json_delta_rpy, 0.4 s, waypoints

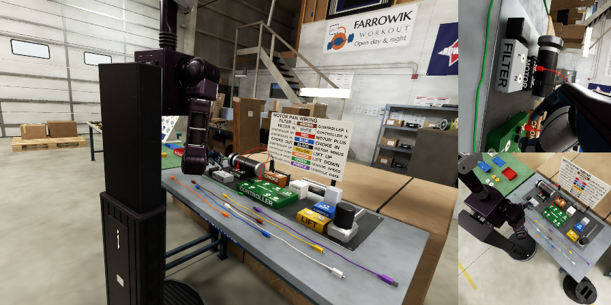R 346 -64 111, 24 -72 -65, 95 32 0, 14, tips 12 21 104, 13 59 105, 6 36 62, -8 34 55, -18 33 50. Base. Camera -521 -713 463, 80 56 -24, 59 -80 8

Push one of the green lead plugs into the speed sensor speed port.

{"arm": {"position": {"x": 0.5, "y": 0.3, "z": -0.3}, "thumb": {"thumb_x": 0.0, "thumb_y": 0.8, "thumb_z": 0.1}, "index": {"index_x": -0.1, "index_y": 0.2, "index_z": -0.3}, "middle": {"middle_x": 0.0, "middle_y": 0.1, "middle_z": 0.0}, "little": {"little_x": 0.0, "little_y": 0.3, "little_z": -0.2}}, "base": {"forward": -0.1, "left": -1.4, "turn_left": -10.1}}
